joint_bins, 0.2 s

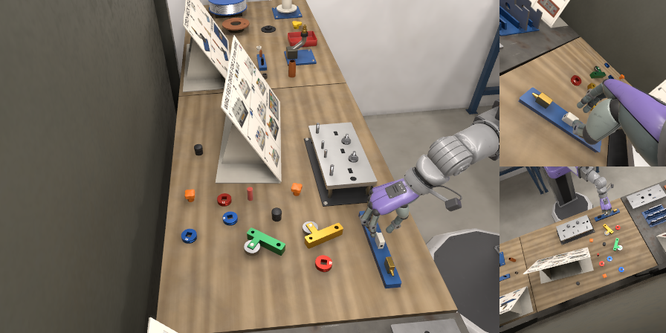R joints -16 87 45 -17 -53 29, 668 145 69, 0 0 -100, 99 -12 0, 24, tips 16 30 121, 23 69 122, 6 69 122, -8 31 77, -18 32 70. Torso joints 649. Base. Camera 1060 698 834, -12 -74 -67, -98 20 -5

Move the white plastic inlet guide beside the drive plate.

127 123 129 126 133 131 41 129 139 125 128 123 127 128 123 126 128 128 127 129 127 127 128 128 128 128
